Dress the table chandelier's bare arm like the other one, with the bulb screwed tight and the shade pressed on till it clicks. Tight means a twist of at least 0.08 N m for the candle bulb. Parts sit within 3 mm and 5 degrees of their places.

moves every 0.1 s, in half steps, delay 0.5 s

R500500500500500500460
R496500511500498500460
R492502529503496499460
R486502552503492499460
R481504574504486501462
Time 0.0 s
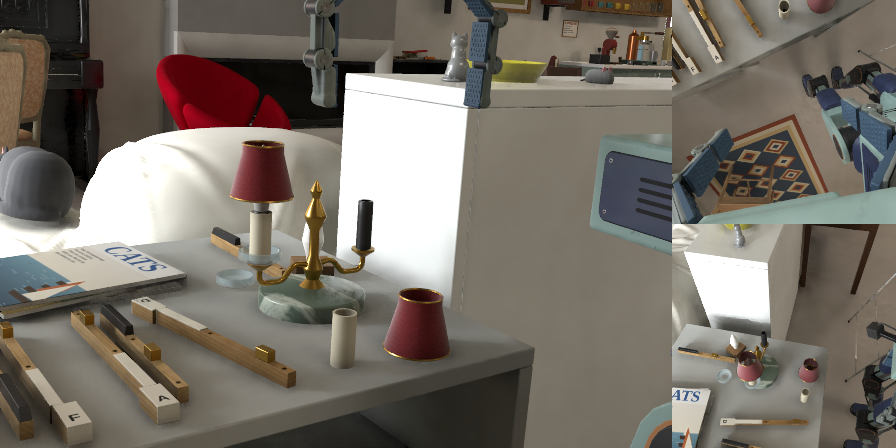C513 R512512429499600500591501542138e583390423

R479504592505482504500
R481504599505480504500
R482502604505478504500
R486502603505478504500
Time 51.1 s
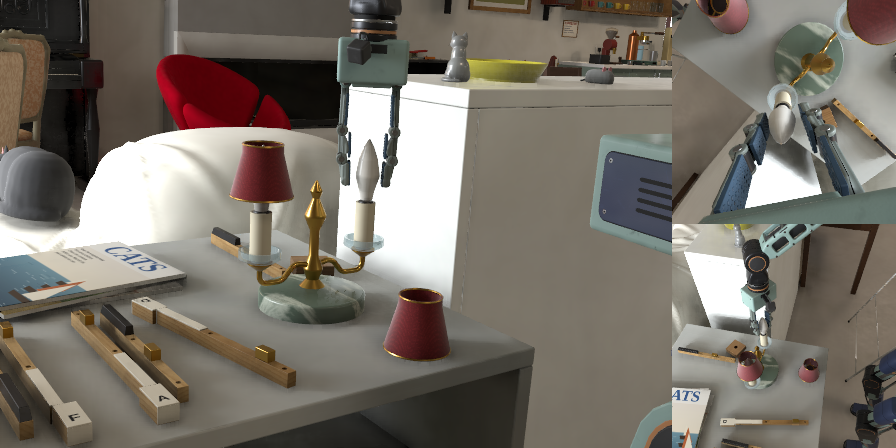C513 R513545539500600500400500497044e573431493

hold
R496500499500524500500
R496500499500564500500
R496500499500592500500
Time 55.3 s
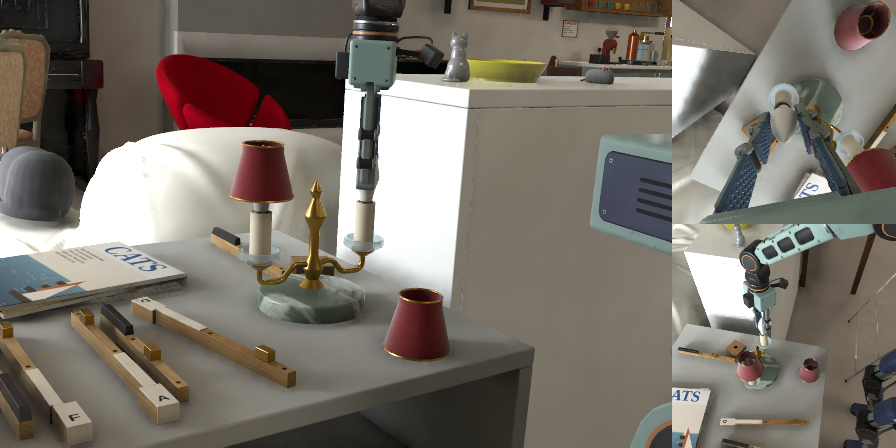C513 R513545539500600500488500401034e539429468

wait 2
R500484500
R500464500
R500448500
R503442499500498500532
R518454489500494500500
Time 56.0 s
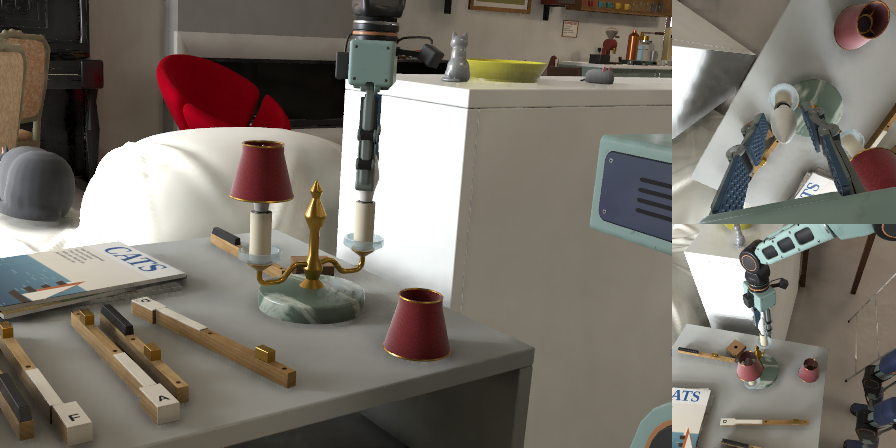C513 R513545539500600500487500401049e539429468

R537476477498492499500
R554502459498488499500
R560526442500482500500
R548546427501478498500
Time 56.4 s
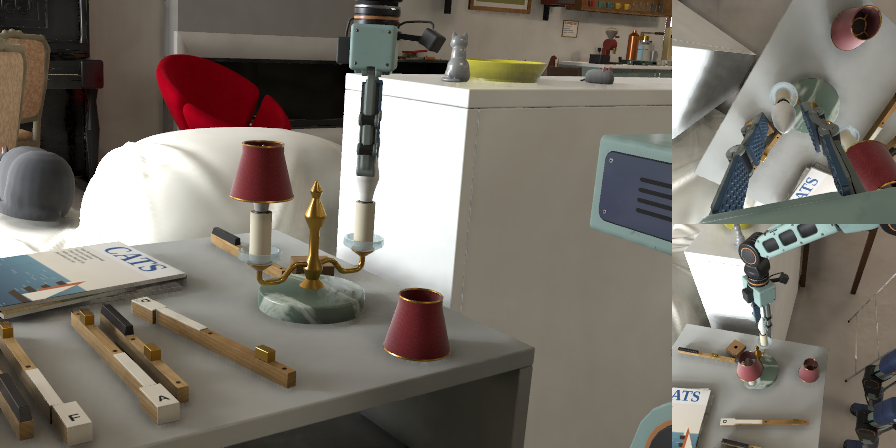C513 R513539539500600500487500401049e540426467

R528558425501478498500
R512566420498476499500
R506566420498474499500
R503566417500474500500
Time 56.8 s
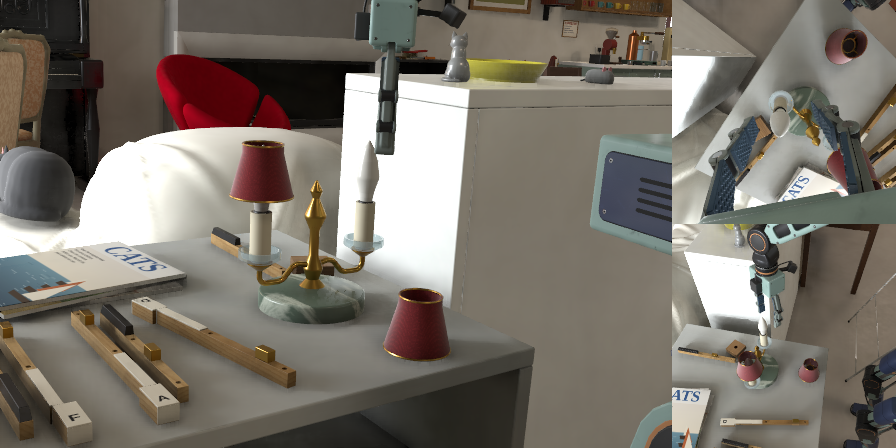C513 R520533534500600500493500400081e545418462

R502562418500476500500
R505558422498478499500
R507552430498482499500
R505542449500488500500
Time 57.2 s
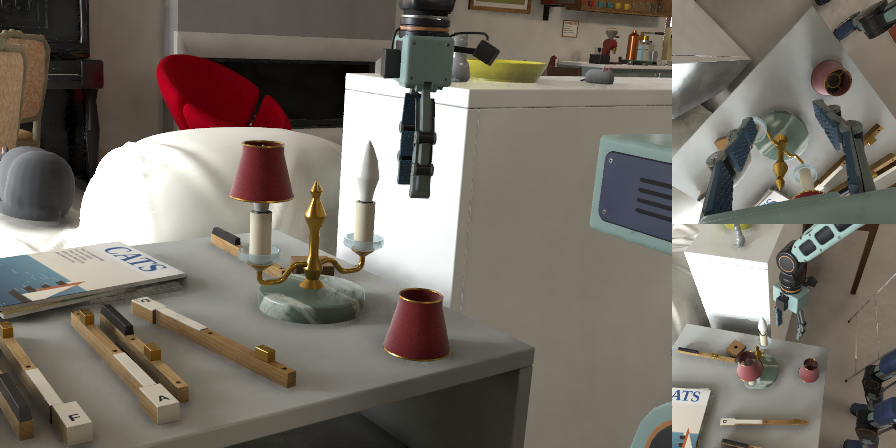C513 R527545517500600500510500401081e548413458

R502530469500492500500
R501514485
R501504496
R500500500
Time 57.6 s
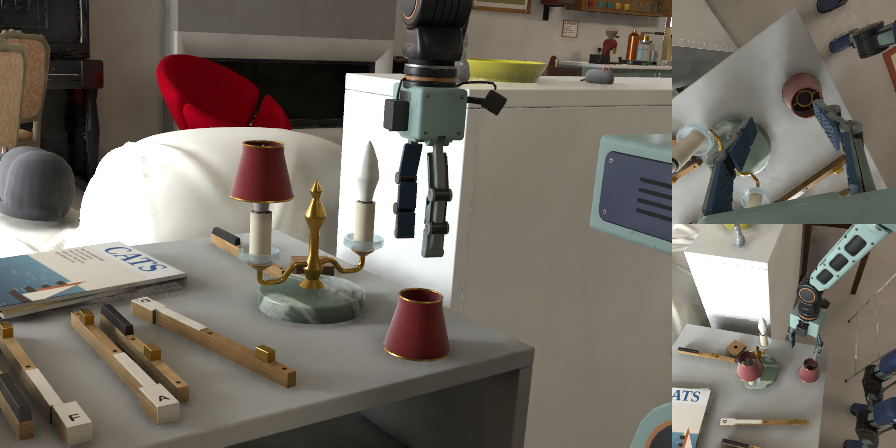C513 R528559499500600500529500404081e545414457

hold
R500502500
R500514500
R501526503
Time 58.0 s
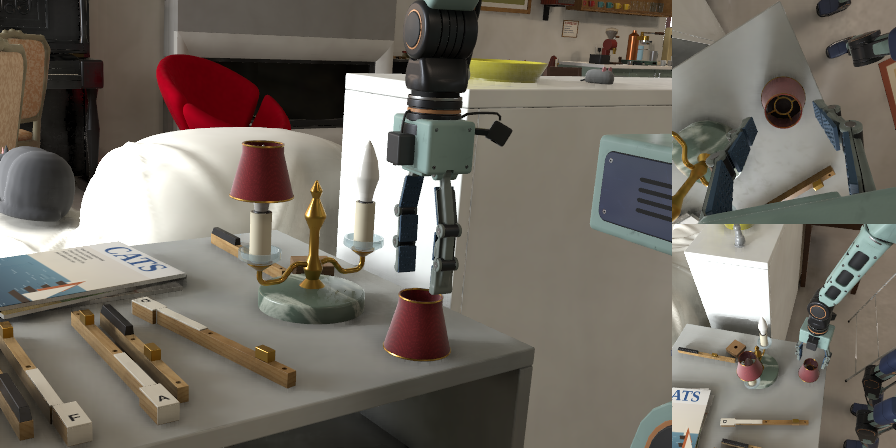C513 R528566491501600500536500407081e543416457

R501528503
R499522502
R500512500
hold
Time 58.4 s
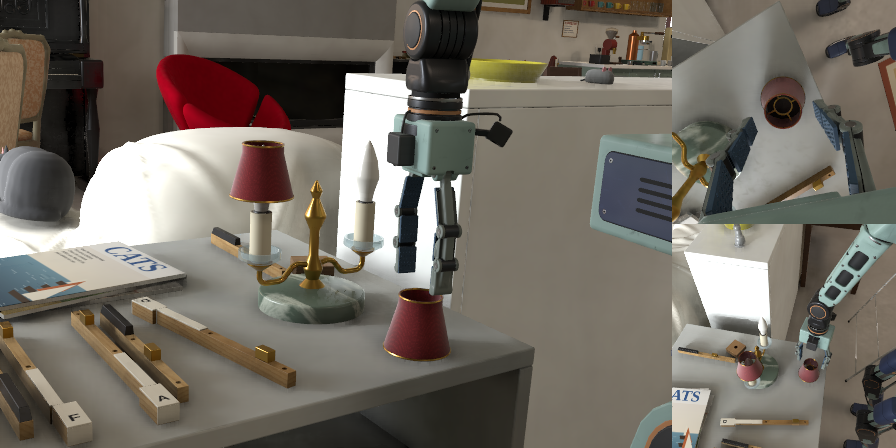C513 R528566491500600500535500406081e543416458

R500500500
R500500500500500500468
R500500500
hold
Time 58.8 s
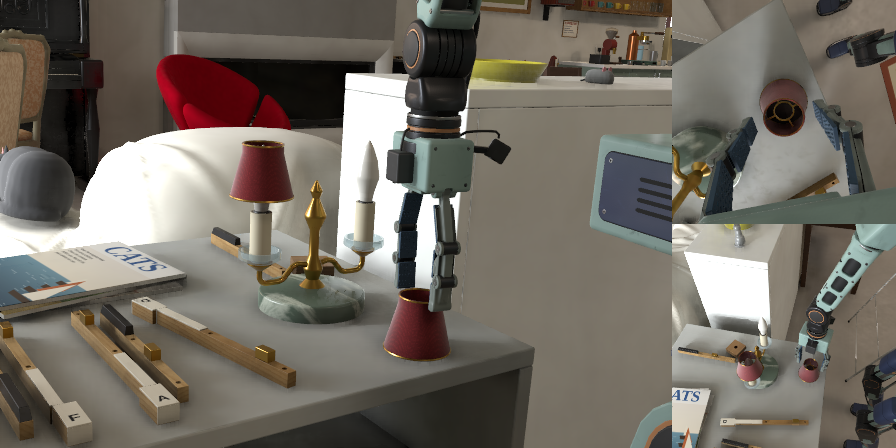C513 R528572492501600500535500406081e542420461

hold
hold
hold
hold
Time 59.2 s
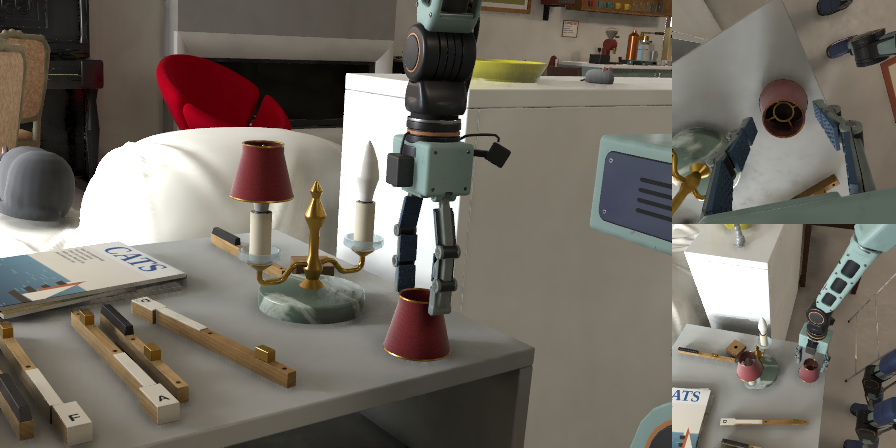C513 R529572492501600500535500406079e541421462

R500500500500500500496
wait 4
R499482504
R497464508
R495446515
R492440525
R494448525
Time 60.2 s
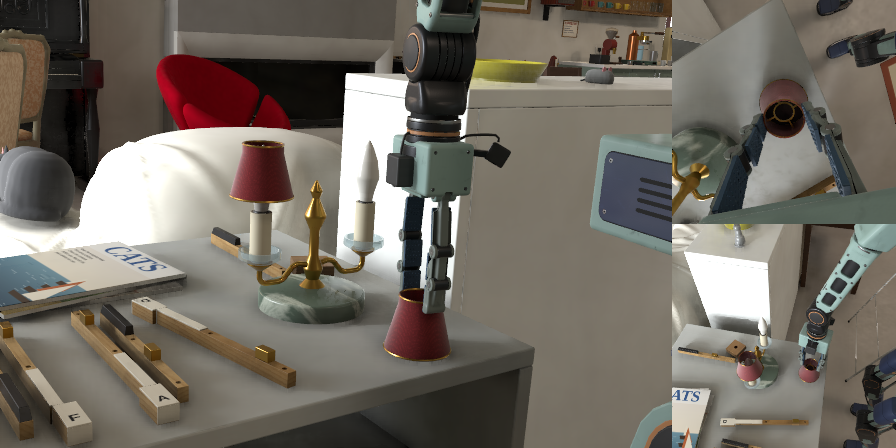C513 R529572492501600500535500406052e541421462

R496464518
R497484509
hold
hold
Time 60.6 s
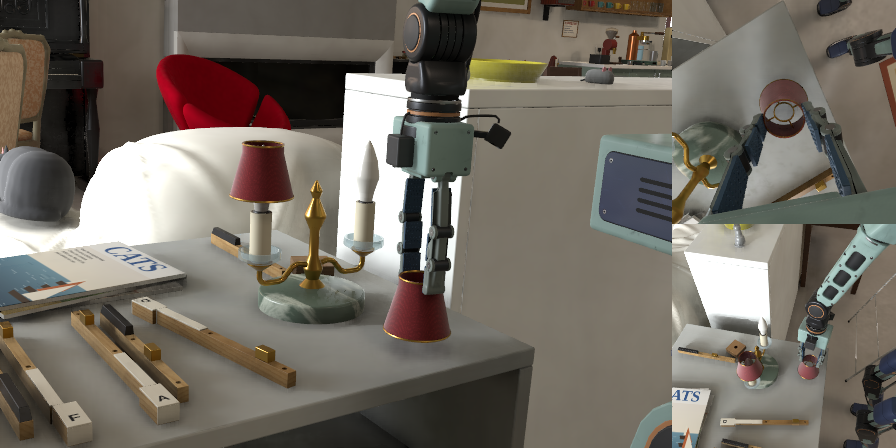C513 R528565493500600500535500407052e544416458

hold
R497484508
R494464519
R489440532
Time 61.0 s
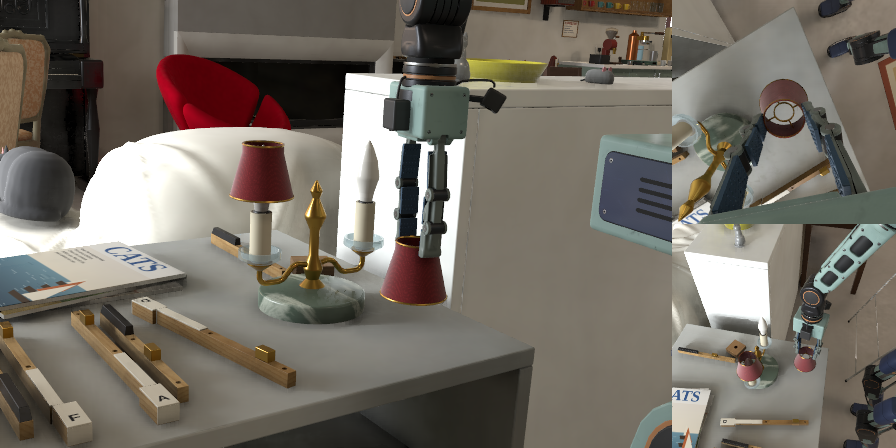C513 R527557497500600500535500406052e546413454

R485422545
R483410551
R485408552
R485410552
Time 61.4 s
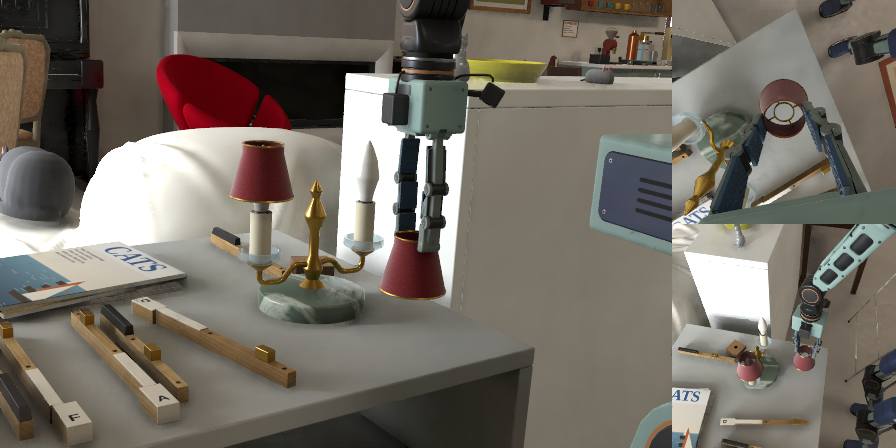C513 R526554499500600500535500406052e546412454

R481408557
R479416563
R476426570
R473448580
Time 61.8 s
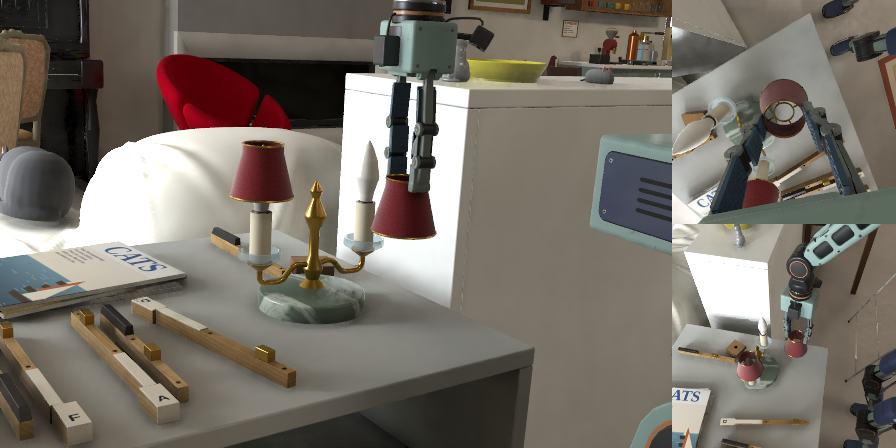C513 R523536509500600500535500406052e551407451

R469472585
R476496566
R484510541
R491508520
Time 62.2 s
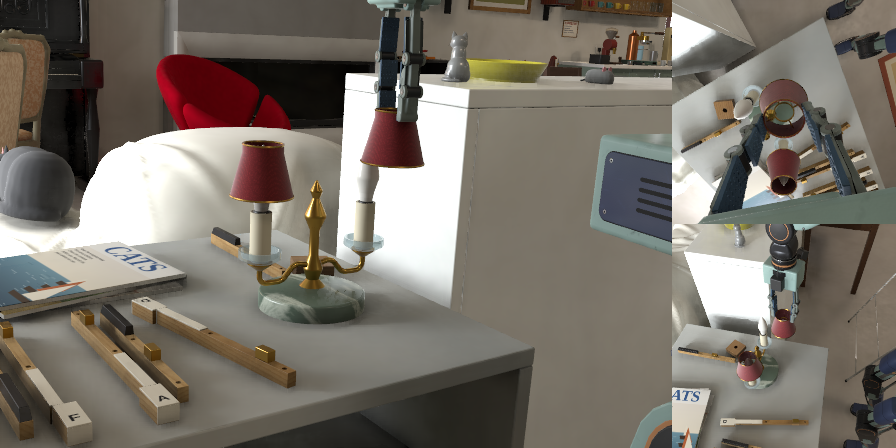C513 R519517521501600500535500406052e554406451

hold
hold
hold
R500516500
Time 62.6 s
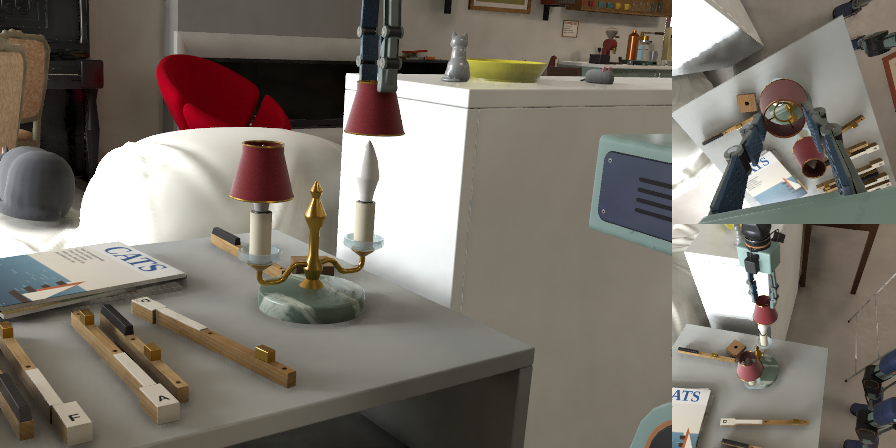C513 R514512537501600499535499406052e549414461

R500534500
R500554500
R500564500
R500558500
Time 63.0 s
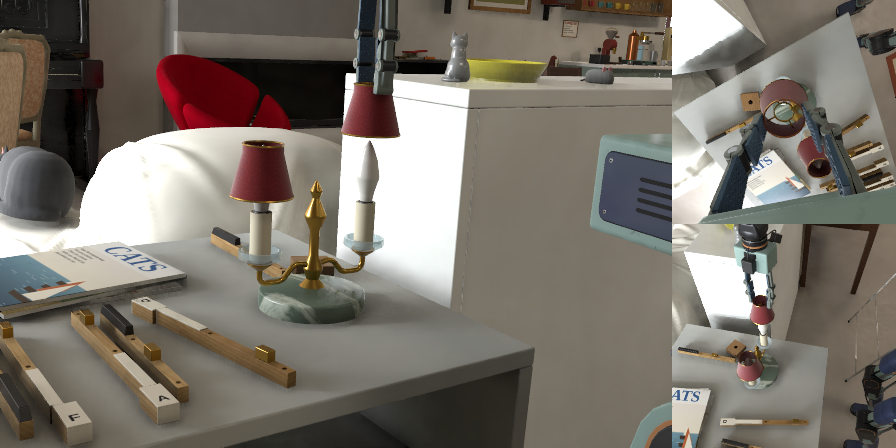C513 R513512538501600500535500406052e549415463

R500544500
R500530500
R500518500
R500514500
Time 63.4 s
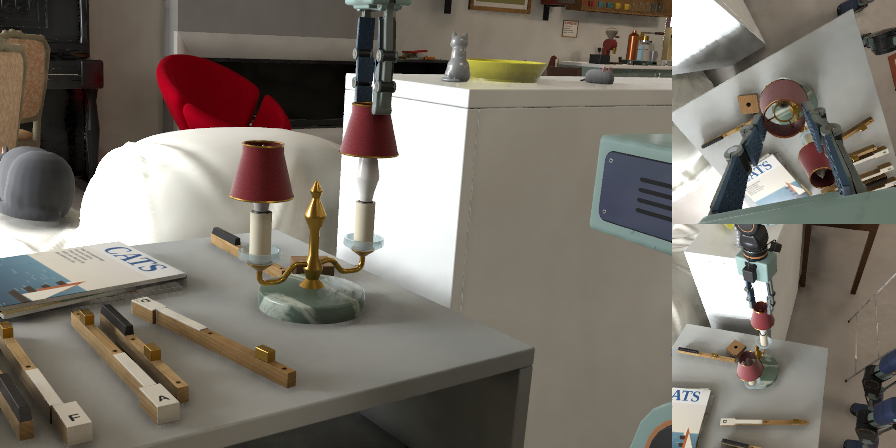C513 R513521538501600500535499406052e547418464

R500514500
hold
R501508498
hold
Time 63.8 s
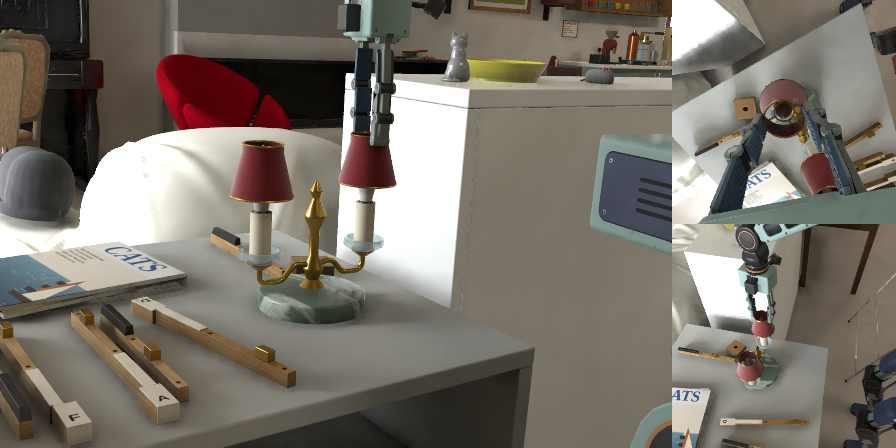C513 R513530539501600500535500407052e545421466

hold
R501502498
R501498498
hold
hold
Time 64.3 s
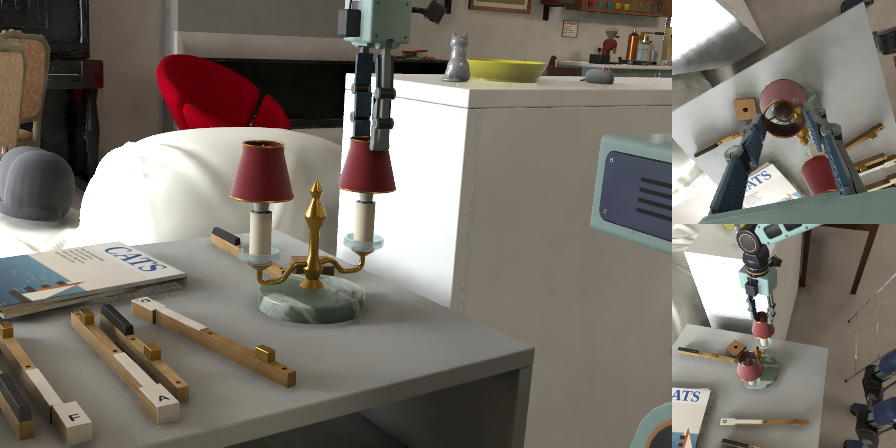C513 R513531539500600500535500406052e545422467

R501498498500500500518
hold
hold
hold
R499492502
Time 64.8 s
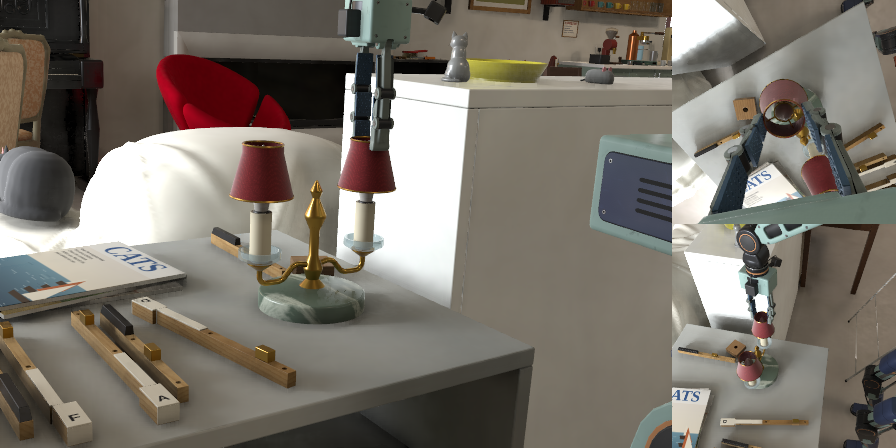C513 R513531539501600500535500406052e545422466

R499478502
R501460496
R506446489
R517450474
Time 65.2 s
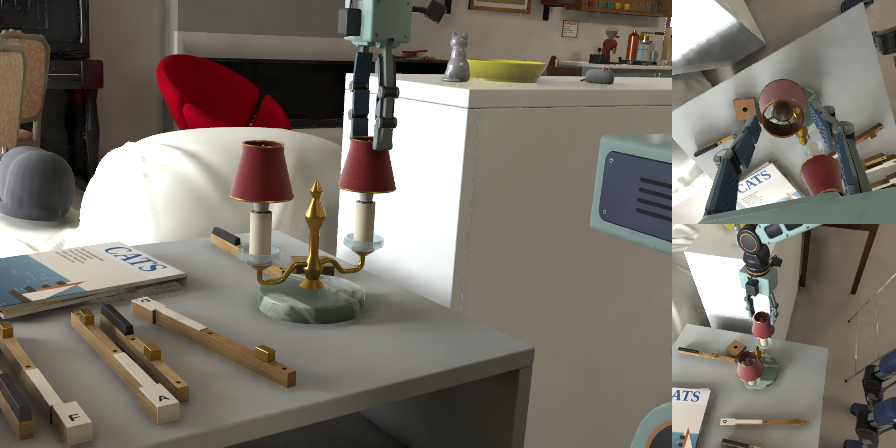C513 R513531538500600500535500407070e545421466

R532464456
R543474441
R552478429
R552482429
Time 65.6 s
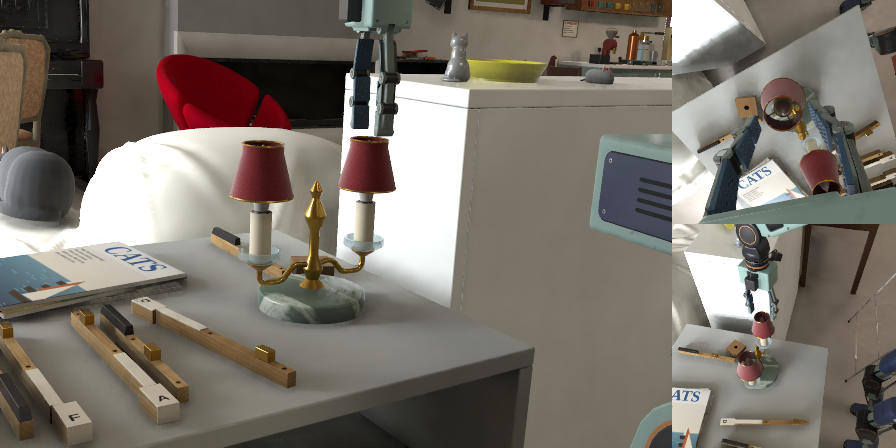C513 R513525538500600501535500406070e546419465

R548484434
R539488446
R528492461
R515496480
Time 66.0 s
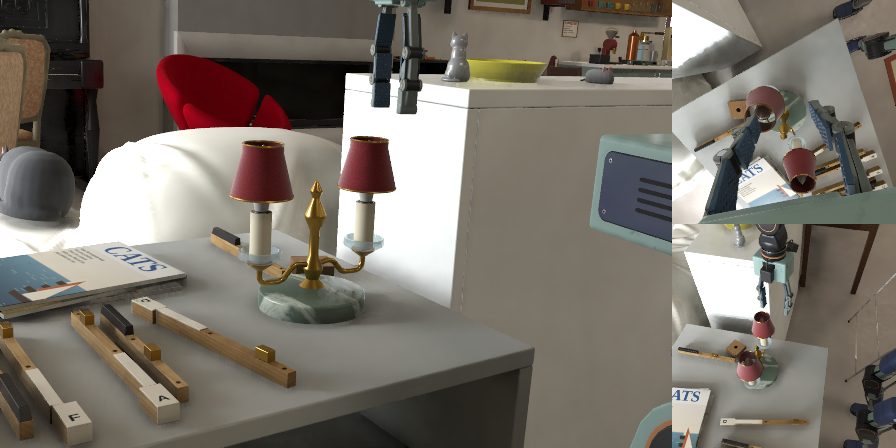C513 R521517527500600501535501406070e552409456

R504498493
hold
hold
hold
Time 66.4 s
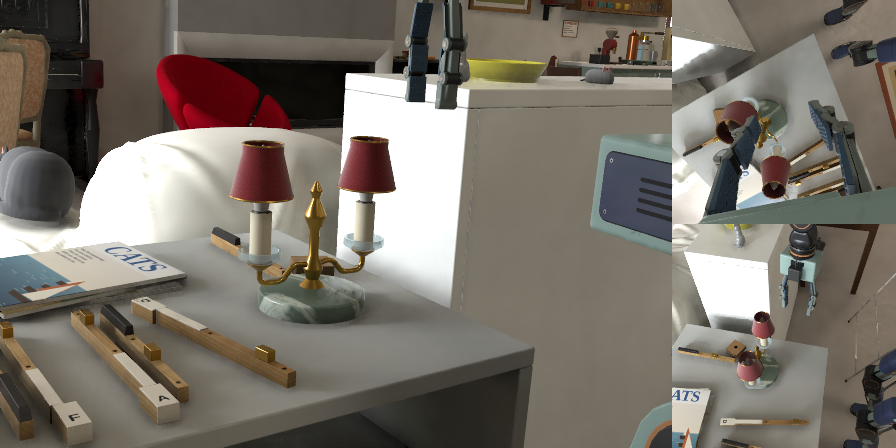C513 R531514514500600501535501406070e562399445

hold
hold
hold
hold
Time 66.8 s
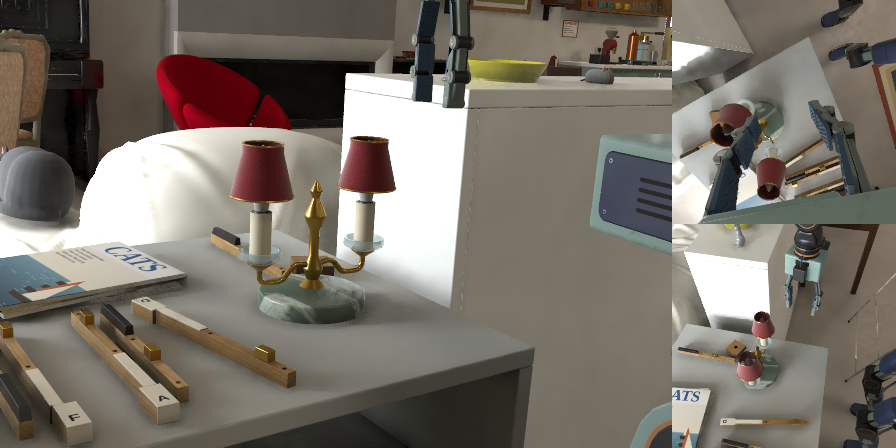C513 R532513512500600500535500406070e564398444

hold
hold
hold
hold
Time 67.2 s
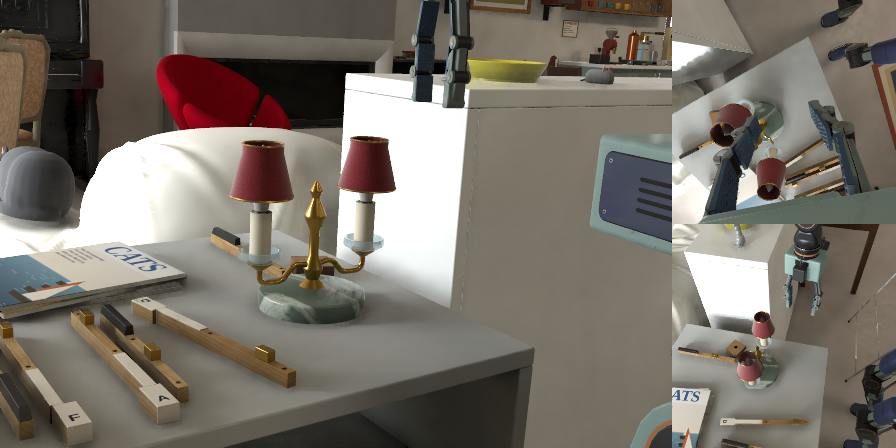C513 R532513512500600500535500406070e564398444

hold
hold
hold
hold
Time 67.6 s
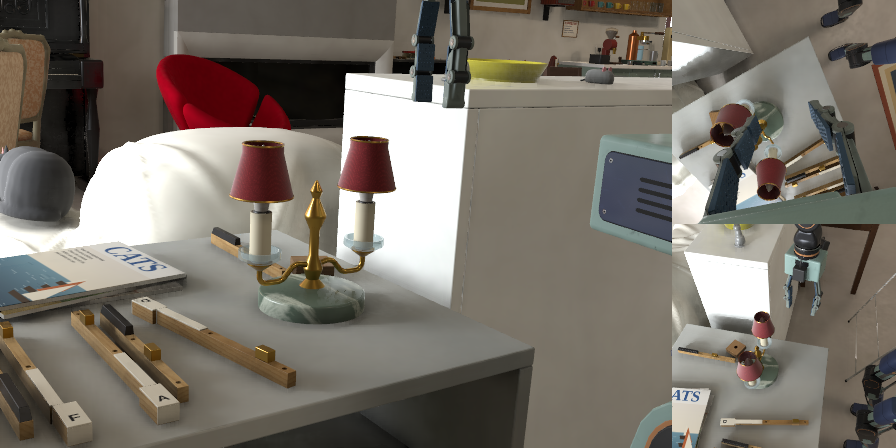C513 R532513512500600500535500406070e564398444

done
